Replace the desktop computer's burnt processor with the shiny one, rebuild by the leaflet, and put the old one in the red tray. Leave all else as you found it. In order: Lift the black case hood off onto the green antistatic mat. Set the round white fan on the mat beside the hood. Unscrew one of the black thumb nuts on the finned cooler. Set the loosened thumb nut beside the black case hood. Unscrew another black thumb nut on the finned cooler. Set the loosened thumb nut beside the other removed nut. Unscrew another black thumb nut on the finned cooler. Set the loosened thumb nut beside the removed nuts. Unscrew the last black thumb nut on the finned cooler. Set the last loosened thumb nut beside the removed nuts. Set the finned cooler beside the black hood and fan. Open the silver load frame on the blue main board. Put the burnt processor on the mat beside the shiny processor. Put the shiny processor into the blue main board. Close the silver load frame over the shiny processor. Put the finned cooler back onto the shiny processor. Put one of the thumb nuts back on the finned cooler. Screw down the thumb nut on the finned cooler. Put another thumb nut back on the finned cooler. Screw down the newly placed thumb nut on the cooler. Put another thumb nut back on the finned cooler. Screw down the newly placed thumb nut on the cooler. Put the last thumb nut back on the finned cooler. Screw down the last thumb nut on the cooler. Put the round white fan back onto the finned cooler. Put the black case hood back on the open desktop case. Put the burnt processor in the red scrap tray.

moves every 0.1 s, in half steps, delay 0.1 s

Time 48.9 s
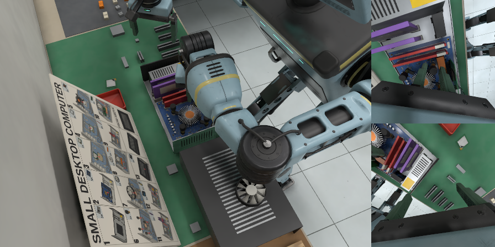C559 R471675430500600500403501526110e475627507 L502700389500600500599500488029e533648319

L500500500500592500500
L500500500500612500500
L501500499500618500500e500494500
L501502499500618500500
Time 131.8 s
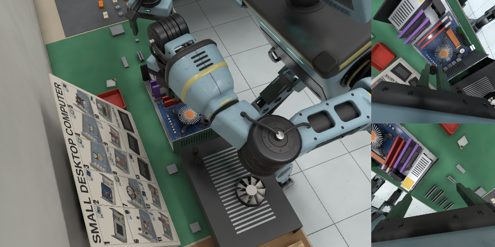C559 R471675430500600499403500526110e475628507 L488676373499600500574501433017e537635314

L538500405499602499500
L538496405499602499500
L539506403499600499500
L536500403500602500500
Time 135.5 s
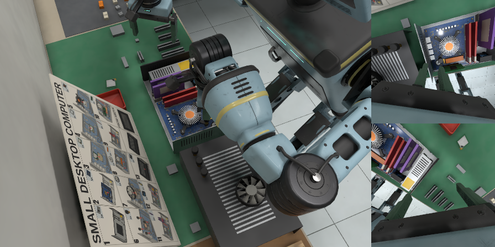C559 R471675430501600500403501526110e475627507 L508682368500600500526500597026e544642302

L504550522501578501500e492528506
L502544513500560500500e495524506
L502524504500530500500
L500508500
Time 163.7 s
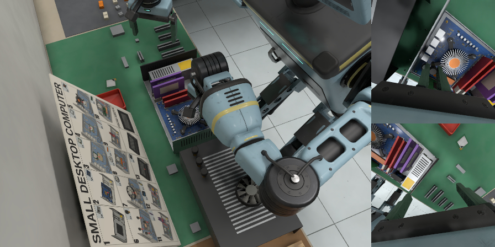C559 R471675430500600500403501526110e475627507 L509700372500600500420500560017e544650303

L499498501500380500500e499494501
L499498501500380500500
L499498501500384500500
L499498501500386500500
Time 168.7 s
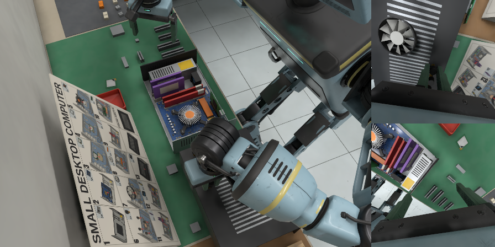C559 R471675430500600500403501526110e475627507 L509688318500600500407500463032e575645280

hold
L501492501
L500470503
L497458519
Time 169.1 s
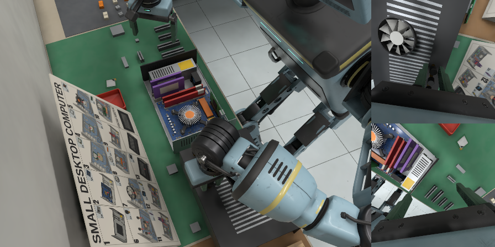C559 R471675430500600500403501526110e475627507 L509687319499600500407500463026e575643280

L489468557
L482486589
L477496606e431486540
L477498609
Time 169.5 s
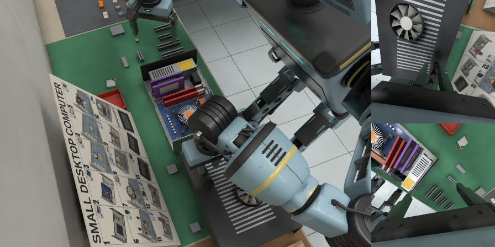C559 R471675430500600500403500526110e475627507 L507681332499600500407499463026e564640286

L479500607
L480502609501500499500
L479500610
L480508609e434494570
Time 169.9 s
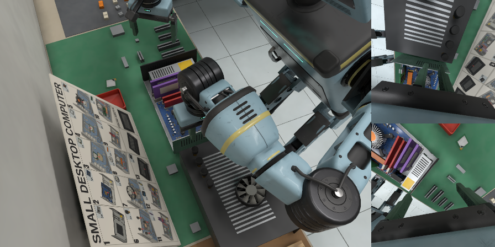C559 R471675430500600500403501526110e475627507 L502681355500600500407500463026e548639299

L481526604e440498572
L483544587
L487558553
L494556522
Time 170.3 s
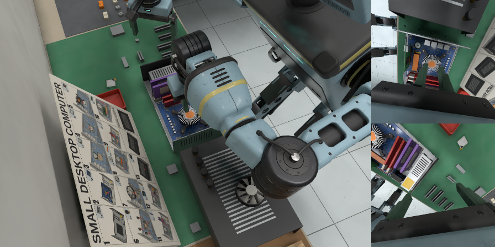C559 R471675430500600500403500526110e475627507 L498686374500600500407500463026e539640310

L499532504
hold
hold
hold
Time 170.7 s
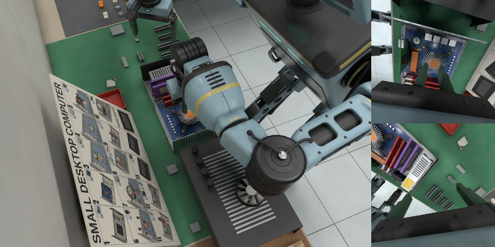C559 R471675430500600500403500526110e475627507 L498694377500600500407500463026e538644311

L499506499500500500540
L499514499500500500540
L497518500500500500540
L497516500500500500539
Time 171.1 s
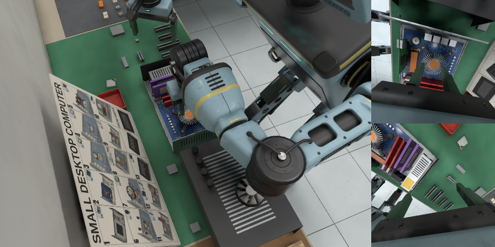C559 R471675430500600500403501526110e475627507 L497696377500600500407500463056e537646311

L497516500
L497516500
L499516499
L500518500
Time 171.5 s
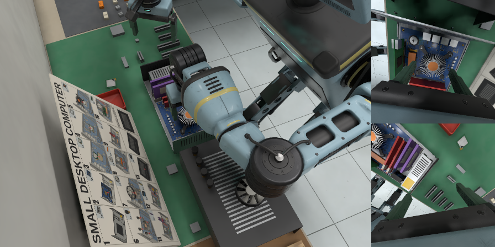C559 R471675430500600500403501526110e475627507 L497700377500600500407500463081e537648312

L500524500
L501526501
L500516500
L500506500
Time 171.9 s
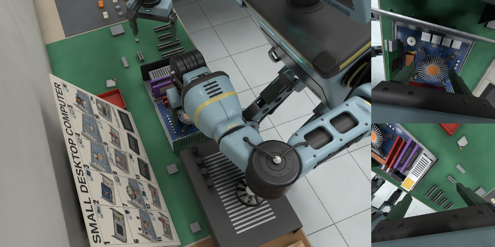C559 R471675430500600500403501526110e475627507 L497704377500600500407500463081e538650312

hold
hold
L500500500500500500480
hold
hold
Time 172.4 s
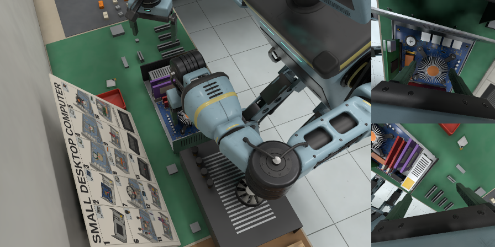C559 R471675430500600500403501526110e475627507 L497704377500600500407500463068e538650312

hold
L500494500
L499472501500500500492
L499446501
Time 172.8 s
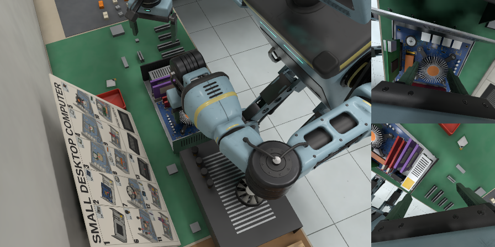C559 R471675430500600500403501526110e475627507 L497702377500600500407500463067e537649312

L501422499e500450500
L508412488
L526428462
L545456435
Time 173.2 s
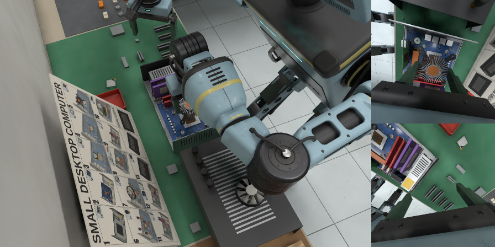C559 R471675430500600499403501526110e475627507 L499686374500600500407500463067e540640309

L554476422
L560490419
L562498419e574504427
L561498418e580498432
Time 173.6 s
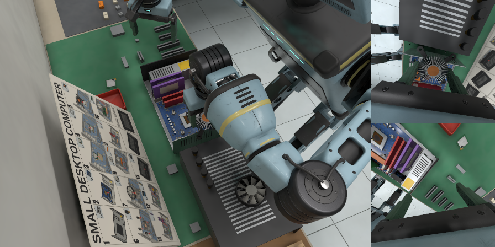C559 R471675430500600500403501526110e475627507 L512683357500600500407500463067e554640293

L562500419
L560506422
L545522444
L525532466
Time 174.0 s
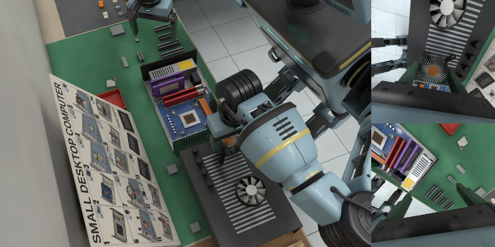C559 R471675430500600500403500526110e475627507 L524685341500600501407500463067e571642282

L511532485
L504522496
L501510501
hold
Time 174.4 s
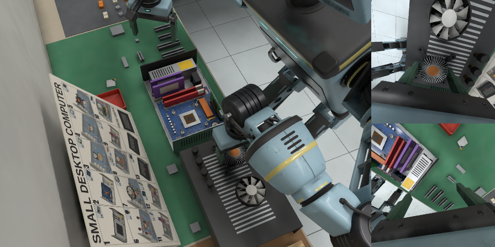C559 R471675430500600500403501526110e475627507 L525690339500600500407500463067e573645280

hold
L500500500500500500514
L500500500500500500511
hold
hold
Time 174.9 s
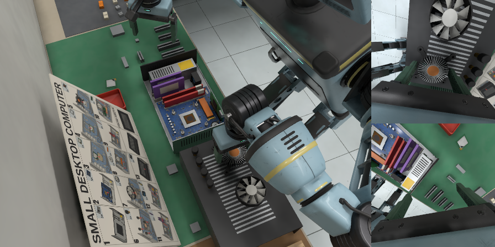C559 R471675430500600500403501526110e475627507 L525690340500600500407500463078e573645280

L499488501
L496468504
L481460524
L457472553e435476536
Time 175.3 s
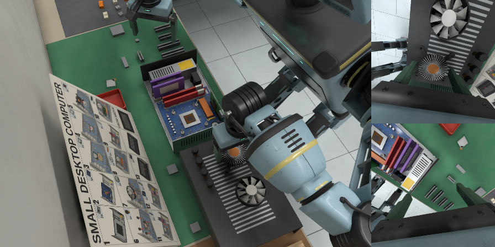C559 R471675430500600500403500526110e475627507 L524685340500600500407500463078e570643282

L439488577e412480556
L432498587
L432500587
L432502587
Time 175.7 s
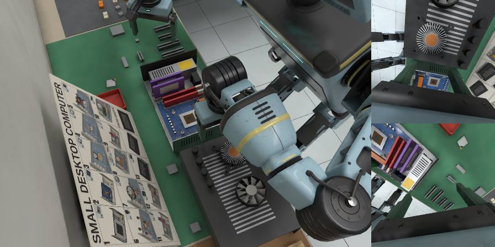C559 R471675430500600500403501526110e475627507 L512683357501600500407501463078e551640295

L436512583
L444534577e443510570
L459556560e459518555
L475568537e478532531
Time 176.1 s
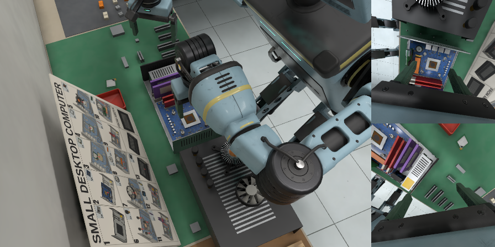C559 R471675430500600500403501526110e475627507 L499688374501600500407501463078e538642310

L489556515
L497530503
L500508500
hold
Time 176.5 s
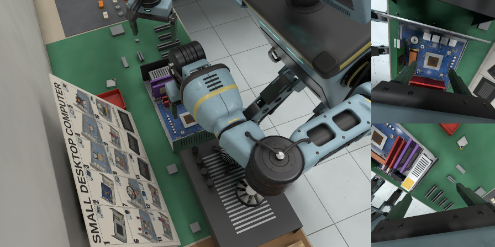C559 R471675430500600500403500526110e475627507 L497697377500600500407500463078e537646312

hold
L500506500500500500483
L500514500
L501518501
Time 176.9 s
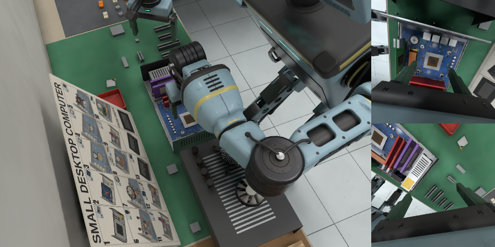C559 R471675430500600500403501526110e475627507 L497698377500600500407500463065e537647312

L500518500
L500526500
L500536500
L501536499
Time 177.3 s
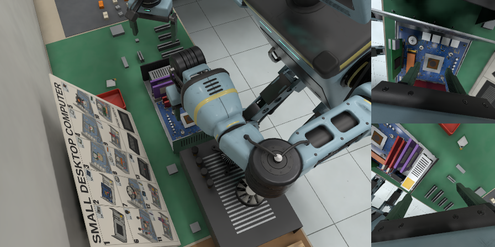C559 R471675430500600500403501526110e475627507 L497703377500600500407500463061e537650312

L501528499
L500514500
hold
L500500500
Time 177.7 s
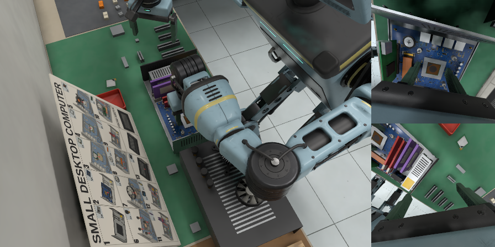C559 R471675430500600500403501526110e475627507 L497708377500600500407500463061e538652312

hold
L500500500500500500483
hold
hold
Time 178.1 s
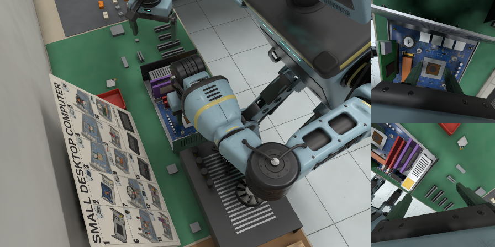C559 R471675430500600500403501526110e475627507 L497708377500600500407500463051e538652312

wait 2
L500494500
L500486500
L499472499
L501462499
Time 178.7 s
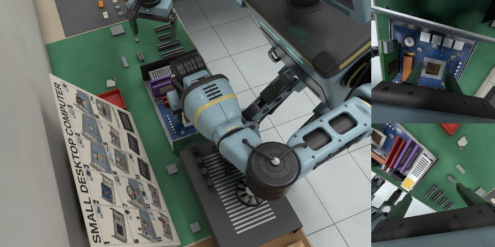C559 R471675430500600500403501526110e475627507 L497705377500600500407500463051e538651312

L503438497
L505420491e504452493
L518422471e518450474
L535438446
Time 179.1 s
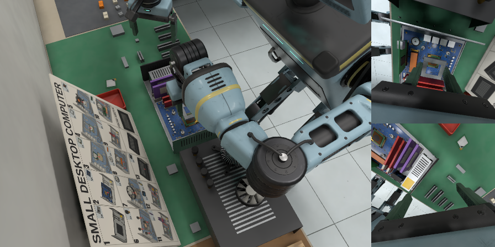C559 R471675430500600500403501526110e475627507 L499690374500600500407500463051e539642309

L550460427500500500500
L560478419
L559486416
L557486416
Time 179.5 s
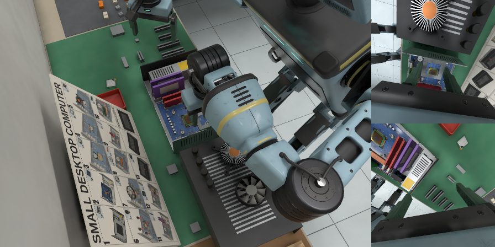C559 R471675430500600500403501526110e475627507 L510684358499600500407500463051e553641294

L557488419e580498438
L558488418e588496442
L558486418e594494447
L558486418
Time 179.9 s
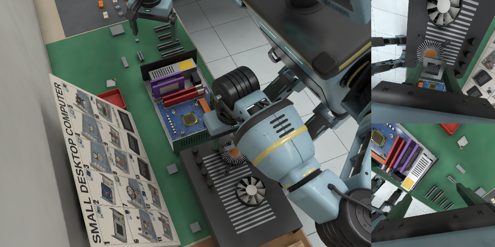C559 R471675430500600499403501526110e475627507 L523681340499600500407500463051e571640282

L558492418
L555492418
L547492430
L535492446
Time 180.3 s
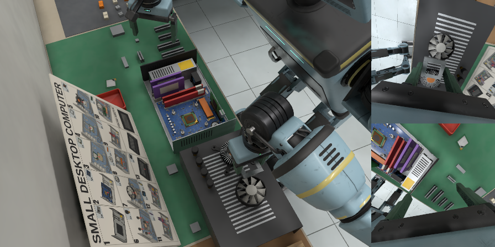C559 R471675430500600500403501526110e475627507 L534679323500600500407500463051e592641274

L520494469
hold
hold
hold
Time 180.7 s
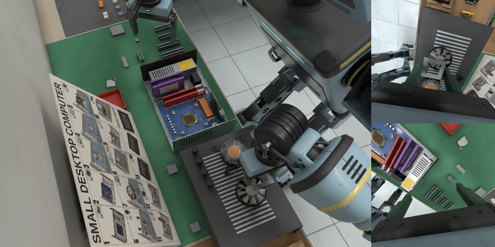C559 R471675430500600500403501526110e475627507 L537678319500600500407500463051e596641274

R514508467500514500460
R529516435500530500460
R541522413500538500460
R548524405500542500460
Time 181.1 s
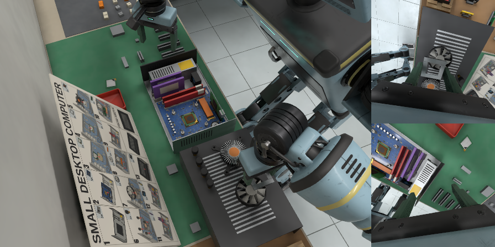C559 R477678418500600500410500543074e470624496 L537678319500600500407500463051e596641274

R550524403500544500460e475474391
R549524401500544500500e483474388
R547522400500544500500e490478386
R546524401499544499500e498484385
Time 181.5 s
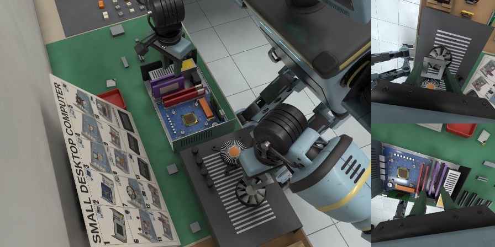C559 R487683397500600500428500569034e466619471 L537678319500600500407500463051e596642274

R546530404499550499500
R542538411499552499500
R532550435499542501500
R519556461499528501500
